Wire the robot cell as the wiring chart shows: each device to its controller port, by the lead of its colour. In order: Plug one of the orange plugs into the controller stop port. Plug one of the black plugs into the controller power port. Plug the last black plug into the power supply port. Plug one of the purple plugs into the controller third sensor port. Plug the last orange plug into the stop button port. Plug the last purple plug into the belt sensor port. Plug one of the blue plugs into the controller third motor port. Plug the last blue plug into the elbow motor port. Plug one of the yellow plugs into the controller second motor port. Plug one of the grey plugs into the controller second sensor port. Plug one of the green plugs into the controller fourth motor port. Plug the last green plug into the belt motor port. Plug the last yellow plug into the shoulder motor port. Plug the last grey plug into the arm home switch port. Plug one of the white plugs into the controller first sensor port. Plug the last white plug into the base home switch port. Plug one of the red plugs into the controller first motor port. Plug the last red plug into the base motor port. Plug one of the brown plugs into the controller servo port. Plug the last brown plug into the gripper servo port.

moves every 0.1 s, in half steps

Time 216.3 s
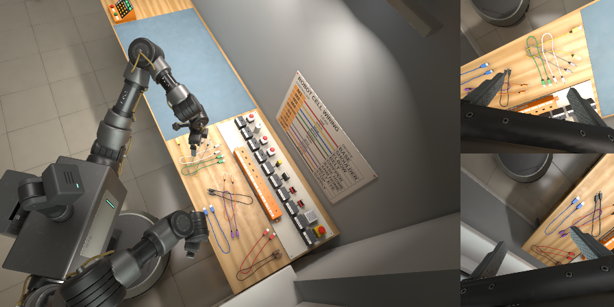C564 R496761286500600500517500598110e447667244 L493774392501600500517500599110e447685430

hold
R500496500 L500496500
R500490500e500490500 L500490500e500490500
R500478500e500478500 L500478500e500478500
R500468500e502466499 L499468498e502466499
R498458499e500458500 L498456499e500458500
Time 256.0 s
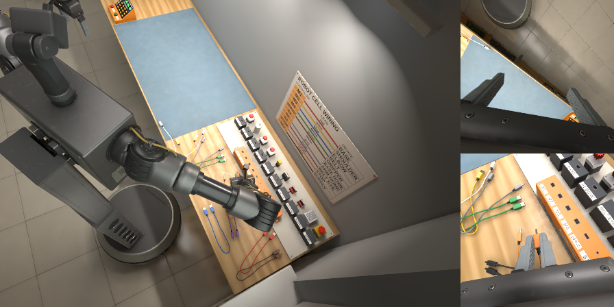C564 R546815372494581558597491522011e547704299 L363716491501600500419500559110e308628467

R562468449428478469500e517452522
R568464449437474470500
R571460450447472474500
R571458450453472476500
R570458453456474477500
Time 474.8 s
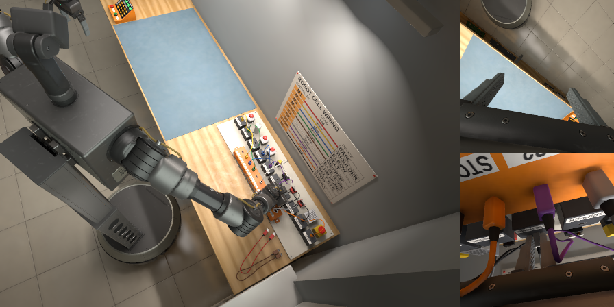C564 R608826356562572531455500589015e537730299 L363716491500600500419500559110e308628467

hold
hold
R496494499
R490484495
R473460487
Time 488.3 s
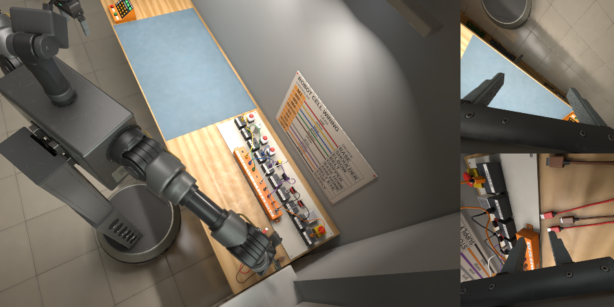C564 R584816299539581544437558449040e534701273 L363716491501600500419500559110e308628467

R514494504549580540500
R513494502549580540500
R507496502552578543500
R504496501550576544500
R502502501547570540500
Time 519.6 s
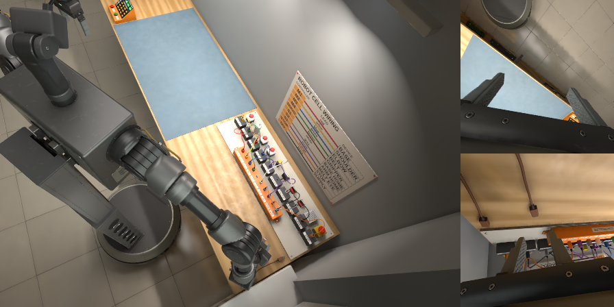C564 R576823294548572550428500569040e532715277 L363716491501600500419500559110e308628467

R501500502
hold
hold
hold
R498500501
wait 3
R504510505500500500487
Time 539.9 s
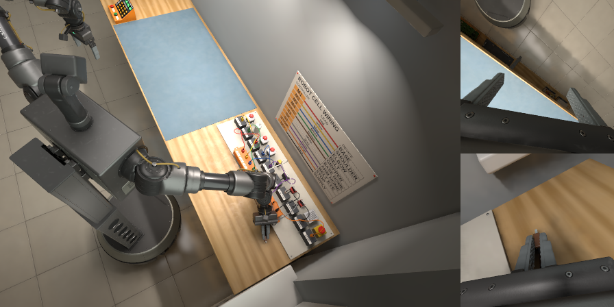C564 R581837300512560421401502487011e550744335 L363748492501600500419500559110e308660467

R493492498500494500500e505484494
R482492497500488500500
R465498494500480500500
R454504493500472500500
R458508493500474500500
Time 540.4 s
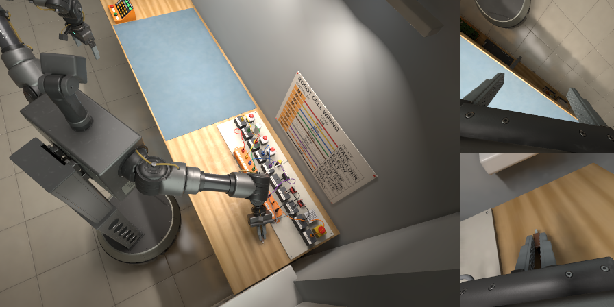C564 R575837299522560423403502475011e551740330 L363748492501600500419500559110e308660467

R470506496500482500510
R485504498500492500508
hold
hold
hold
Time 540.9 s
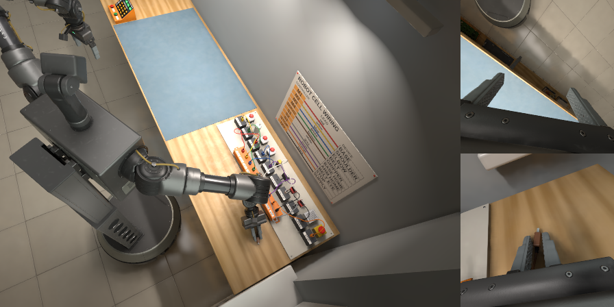C564 R571837298528560425406503466019e551740329 L363748492501600500419500559110e308660467

R501504498499500502500
R501506498497500503500
R501508498
R501508498496500501500
hold
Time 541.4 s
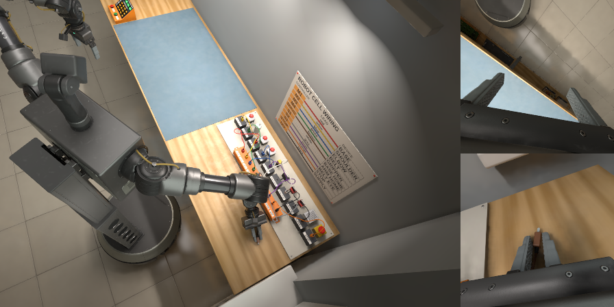C564 R572839298527559424406501467019e550742330 L363748492501600500419500559110e308660467

hold
hold
R500500500500500500481
hold
hold
hold
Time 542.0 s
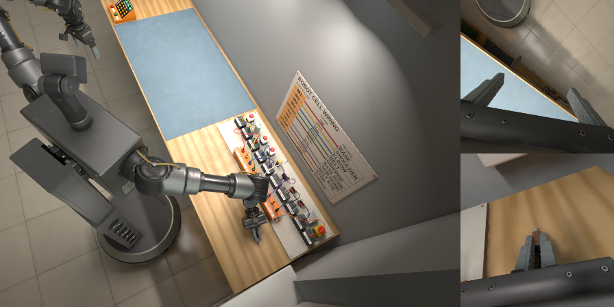C564 R572839298527558424406500467011e550743330 L363748492501600500419500559110e308660467

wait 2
R500484500
R500464500
R499428502502500501500e514440471
R500402506505500503500e517412466
R501396516517500508500e514390440
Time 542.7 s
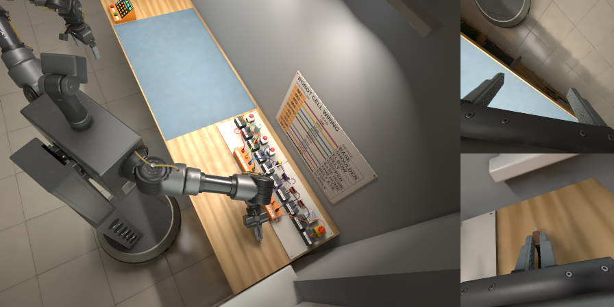C564 R572828298527560425406500466011e553732325 L363748492500600500419500559110e308660467

R503412530533500513500e502392408
R502438551552500522500
R503460568567498528500
R507468588572496531500e460482357
R511464601571496529500e461498395
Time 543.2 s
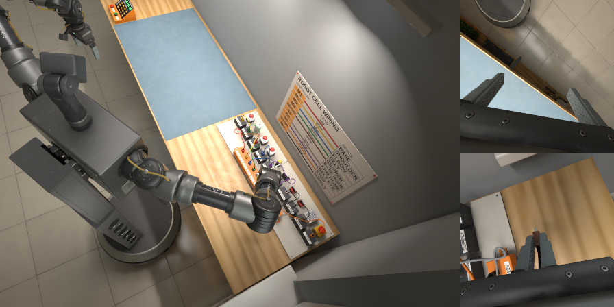C564 R572813311514589457407497465011e549714297 L363749491501600500419500559110e308660467

R513458609562496526500
R516454612552494520500
R520454611545494518500
R526458609542494517500
R540464615547494520500
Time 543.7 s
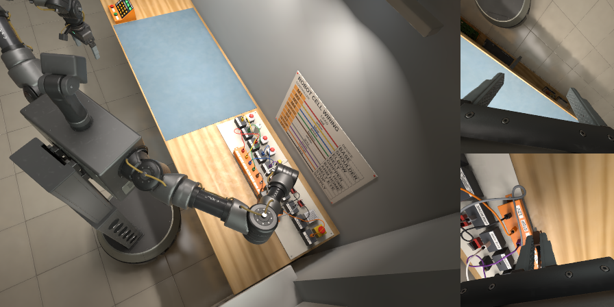C564 R576802337498600498409497459011e546713291 L363749492501600500419500559110e308660467

R556470621552494522500
R576478624557496525500
R586484625559498524500
R579500608554498522500
R567518587544498516500
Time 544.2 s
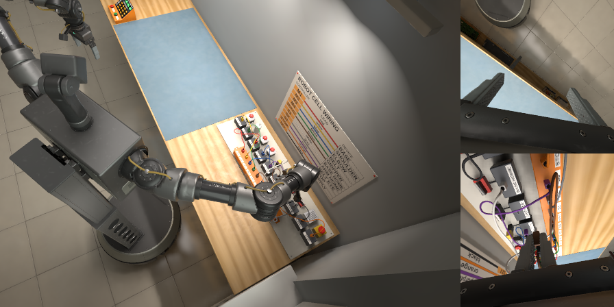C564 R593797366478589541411498455011e553714312 L363748492501600500419500559110e308660467

R545550554528500509500
R527578530514500504500
R512596511
R504596501
R501578498
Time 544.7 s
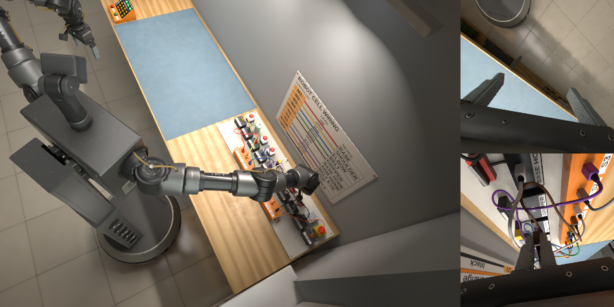C564 R599814374473581552411500454011e553731330 L363748492501600500419500559110e308660467

R499552498
R499526498
hold
hold
hold
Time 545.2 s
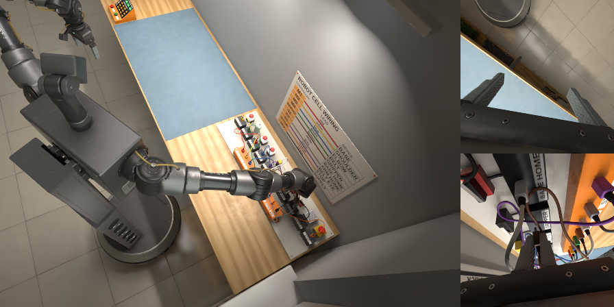C564 R599821373474581552411500454011e552737333 L363748492501600500419500559110e308660467

R500502500
hold
hold
R500506500
R498512501502502501500
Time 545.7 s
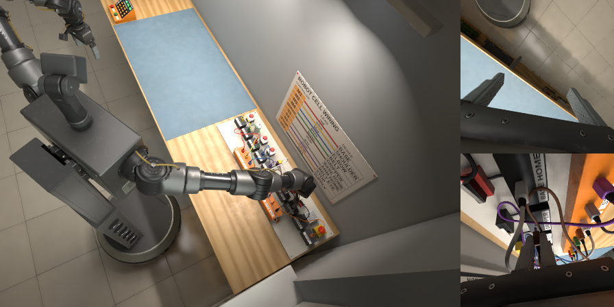C564 R599821374474581552411500454011e552737333 L363748492501600500419500559110e308660467

R498516501
R499514498
R500514500
R500514500
R500514500
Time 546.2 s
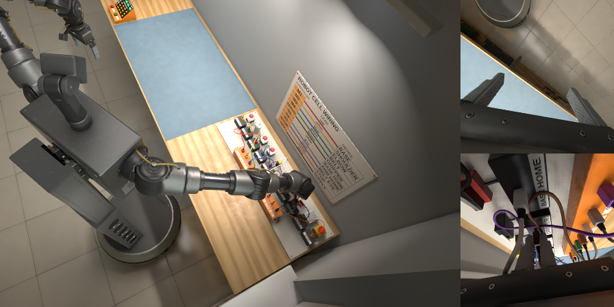C564 R599824373474581553411500455011e551741334 L363748492501600500419500559110e308660467

R500512500
R500512500
hold
hold
R500512500
R500516500
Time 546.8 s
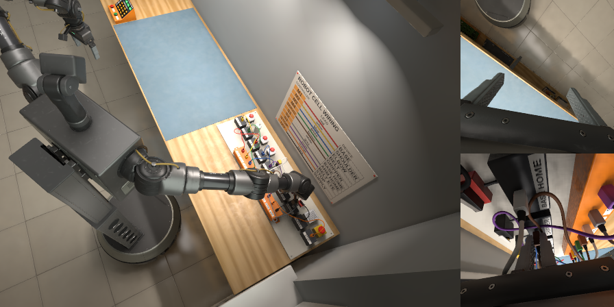C564 R599825373474580554411501455011e550742335 L363749491501600500419500559110e308660467

R500524500
R500530500
R500528500
R500520500
R500512500496500499500
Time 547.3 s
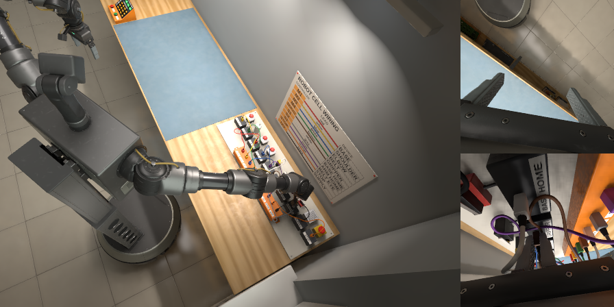C564 R599826373474580554411501455011e549745336 L362749492501600500419501559110e308660467

R500504500
R500500500
hold
R500498500
hold
hold
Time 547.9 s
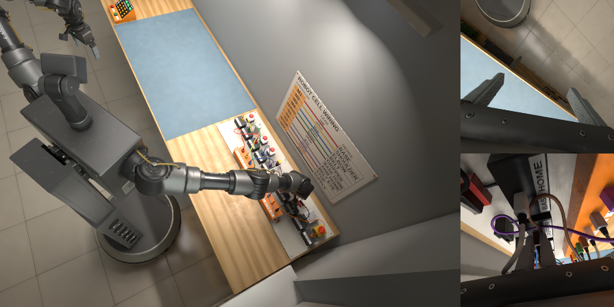C564 R599826374474581552411500455011e550742335 L363748492501600500419500559110e308660467

hold
R500498500500500500513
hold
hold
hold
R501496496
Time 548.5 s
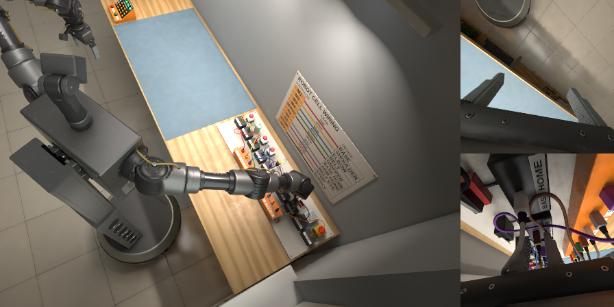C564 R599826374474581552411500455024e550742335 L363748492501600500419500559110e308660467

R505484488
R513462473
R526432447
R536404425
R542390415498504501500
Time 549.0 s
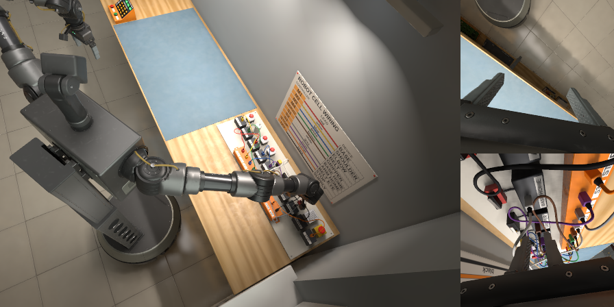C564 R605812363474581552410500455024e552734330 L363748492501600500419500559110e308660467

R536394423498514499540
R512420447493530498540
R481452470491540498540
R457478488491540498540
R454488493493540496540
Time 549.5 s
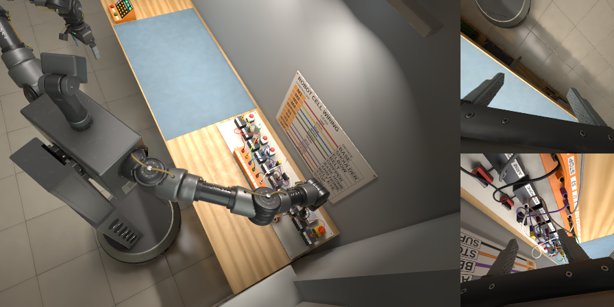C564 R603798353489584552402500480077e551719307 L363749492501600500419500559110e308660467

R457492494492544494540
R451494498496548495500
R433494499500552494500
R416496497504558493500
R403494495508562493500
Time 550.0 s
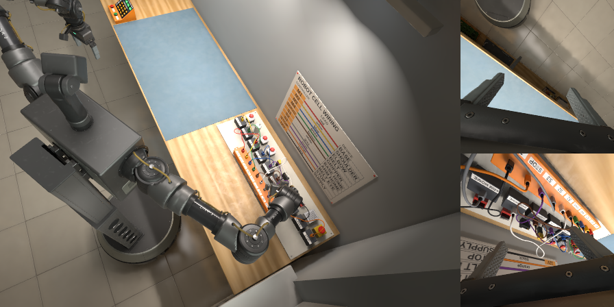C564 R589797352517585549403506523110e538718276 L363749492500600500419500559110e308660467

R386494494516572491500
R377494494524578489500
R384492496528572490500
R407492496529558492500
R439494497521540494500
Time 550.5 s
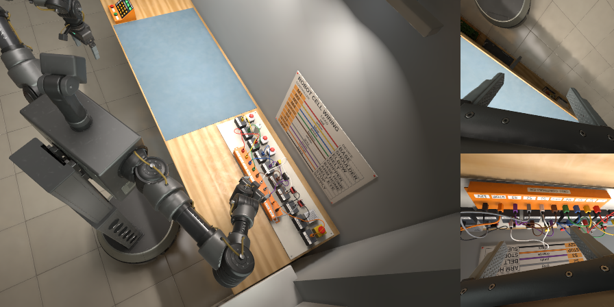C564 R563795350550573546431503572110e526715261 L363748492501600500419500559110e308660467

R463498496513524496500
R485500498
R496502499502502499500
hold
hold
hold
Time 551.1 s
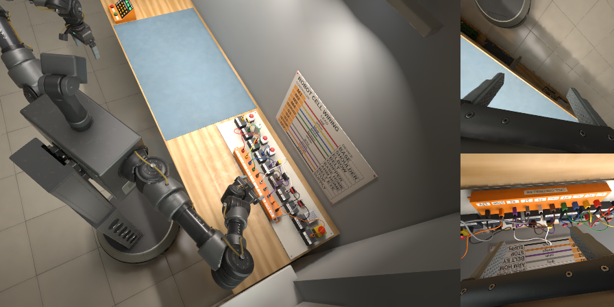C564 R560795350554571545436500577110e525715260 L363748492501600500419500559110e308660467

hold
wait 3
R500498500
hold
hold
hold
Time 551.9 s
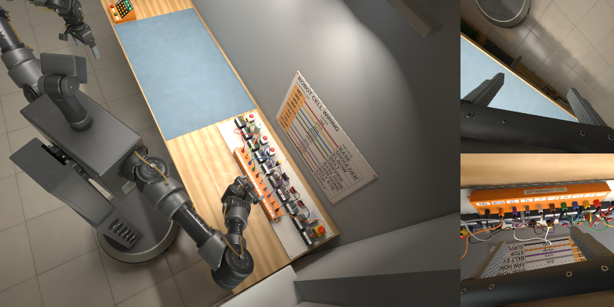C564 R560794350554571545436500577110e525715260 L363748492501600500419500559110e308660467

hold
hold
hold
hold
hold
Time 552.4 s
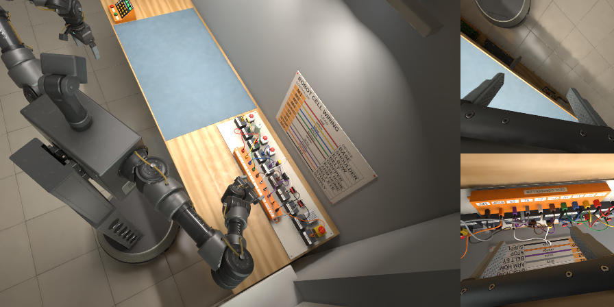C564 R560794350554571545436500577110e525715260 L363748492501600500419500559110e308660467

done
